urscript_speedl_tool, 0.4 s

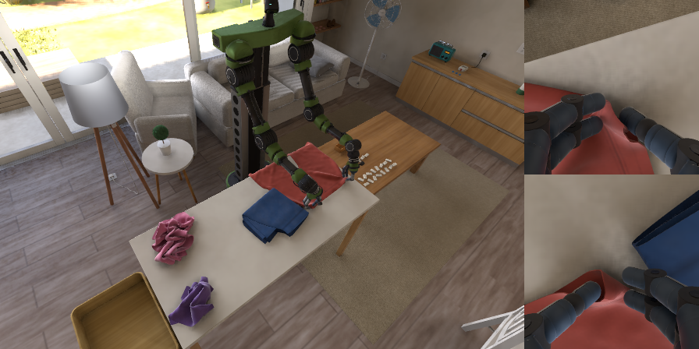R 354 1314 944, 0 100 0, -94 0 -35, 19, tips 0 -18 145, 12 18 147, -12 18 147. L 616 1325 1181, -3 100 8, 28 9 -95, 13, tips 0 16 145, 12 -14 146, -12 -14 146. Base. Camera 2140, 4 75 66, 100 -5 0

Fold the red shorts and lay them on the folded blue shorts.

speedl(in_tool([0.026, -0.008, -0.060, 0.00, 0.00, 0.00]), a=5) # right
rq_move(218) # right
set_thumb([0.000, 0.000, 0.000]) # right
set_index([0.000, 0.000, 0.000]) # right
set_middle([0.000, 0.000, 0.000]) # right
speedl(in_tool([0.023, 0.007, -0.069, 0.00, 0.00, 0.00]), a=5) # left
rq_move(206) # left
set_thumb([0.000, 0.017, 0.002]) # left
set_index([0.000, -0.018, 0.002]) # left
set_middle([0.000, -0.014, 0.002]) # left
set_base([0.000, 0.000, 0.000])
